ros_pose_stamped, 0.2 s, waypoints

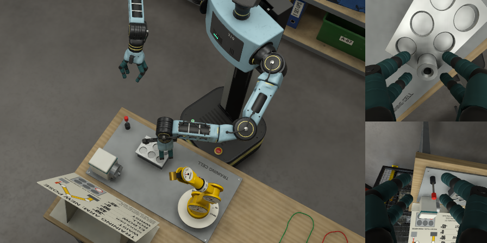R 478 -173 1031, 34 24 -91, -58 82 0, 42, tips 19 -29 131, 19 29 131, -19 29 131, -19 -29 131. L 551 163 939, 0 0 -100, -50 -87 0, 44, tips 19 30 131, 19 -30 131, -19 -30 131, -19 30 131. Camera 1012 800 2837, -29 -33 -90, -80 60 3
right_pose: {position: {x: 0.4782, y: -0.1727, z: 1.0313}, orientation: {x: -0.295, y: 0.931, z: 0.067, w: 0.205}}
right_gripper: {position: 0.0417}
right_thumb: {thumb_x: 0.0186, thumb_y: -0.0289, thumb_z: 0.1306}
right_index: {index_x: 0.0186, index_y: 0.0291, index_z: 0.1312}
right_middle: {middle_x: -0.0186, middle_y: 0.0291, middle_z: 0.1312}
right_ring: {ring_x: -0.0186, ring_y: -0.0291, ring_z: 0.1312}
left_pose: {position: {x: 0.5512, y: 0.1633, z: 0.9390}, orientation: {x: -0.966, y: 0.257, z: -0.001, w: 0.000}}
left_gripper: {position: 0.0439}
left_thumb: {thumb_x: 0.0186, thumb_y: 0.0302, thumb_z: 0.1311}
left_index: {index_x: 0.0186, index_y: -0.0300, index_z: 0.1312}
left_middle: {middle_x: -0.0186, middle_y: -0.0302, middle_z: 0.1312}
left_ring: {ring_x: -0.0186, ring_y: 0.0303, ring_z: 0.1310}

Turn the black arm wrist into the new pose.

right_pose: {position: {x: 0.4783, y: -0.1725, z: 1.0313}, orientation: {x: -0.295, y: 0.931, z: 0.066, w: 0.205}}
right_gripper: {position: 0.0419}
right_thumb: {thumb_x: 0.0186, thumb_y: -0.0287, thumb_z: 0.1303}
right_index: {index_x: 0.0186, index_y: 0.0287, index_z: 0.1307}
right_middle: {middle_x: -0.0186, middle_y: 0.0287, middle_z: 0.1307}
right_ring: {ring_x: -0.0186, ring_y: -0.0287, ring_z: 0.1307}
left_pose: {position: {x: 0.5513, y: 0.1638, z: 0.9464}, orientation: {x: -0.966, y: 0.257, z: -0.001, w: 0.000}}
left_gripper: {position: 0.0440}
left_thumb: {thumb_x: 0.0184, thumb_y: 0.0301, thumb_z: 0.1310}
left_index: {index_x: 0.0186, index_y: -0.0299, index_z: 0.1312}
left_middle: {middle_x: -0.0186, middle_y: -0.0300, middle_z: 0.1312}
left_ring: {ring_x: -0.0186, ring_y: 0.0302, ring_z: 0.1306}
